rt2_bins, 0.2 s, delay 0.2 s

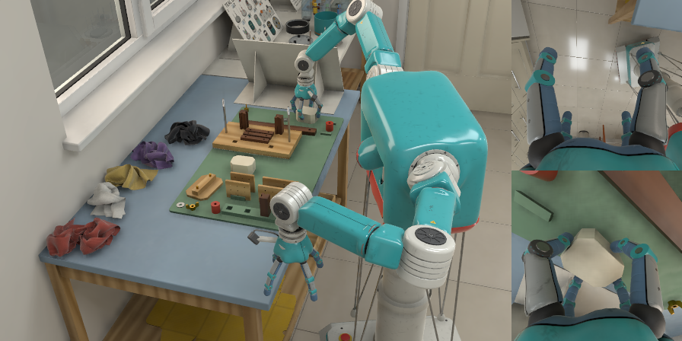R 239 -668 37, 0 0 -100, 86 -52 0, 77, tips 0 -50 123, 34 0 123, 0 40 123, -35 0 123. L 384 397 219, 0 0 -100, 51 -86 0, 126, tips 0 73 123, 73 0 123, 0 -73 123, -73 0 123. Base. Camera 460 1419 1224, -1 -82 -57, -100 5 -6

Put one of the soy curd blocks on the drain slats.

0 129 127 134 128 128 128 133 128 128 128 128 128 128 128 128 128 128 128 128 128 128 128 128 128 128 0 128 128 128 128 128 128 128 128 128 128 128 128 128 128 128
